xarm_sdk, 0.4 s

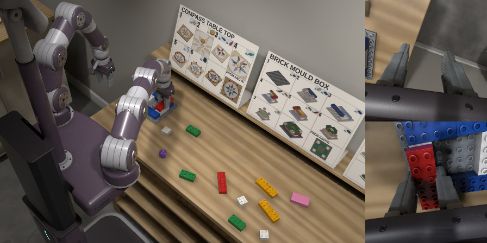R 540 90 52, 0 -1 -100, -4 100 -1, 30. L 394 322 131, 0 -1 -100, -19 98 -1, 48. Base. Camera -405 -883 1448, 49 44 -75, 69 -73 2
right.set_servo_cartesian([540.1, 89.6, 51.5, -179.4, 0.2, -177.5])
right.set_gripper_position(276)
left.set_servo_cartesian([394.1, 322.1, 131.0, -179.7, -0.2, -168.9])
left.set_gripper_position(439)
base.move(0.0, 0.0, 0.0)

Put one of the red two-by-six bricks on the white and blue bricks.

right.set_servo_cartesian([539.1, 89.3, 49.7, -179.3, 0.2, -178.0])
right.set_gripper_position(0)
left.set_servo_cartesian([394.2, 322.3, 130.9, -179.7, -0.2, -168.9])
